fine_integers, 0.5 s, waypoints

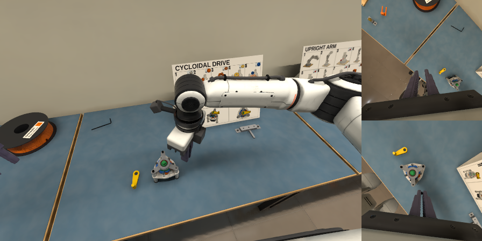R 391 -66 124, 0 0 -100, 79 -61 0, 7. L 330 311 305, 0 0 -100, 82 -58 0, 21. Base. Head -9 48. Camera 148 -11 576, 66 -10 -74, -15 -99 0
39129,-6567,12371,28214,13801,59,695,32983,31095,30474,-27886,-14442,75,2089,0,0,0,-1486,8388

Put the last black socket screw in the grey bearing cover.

37392,-3099,11452,25314,18669,-41,478,32978,31063,30489,-27891,-14443,72,2089,-2,-3,-1,-1512,8380
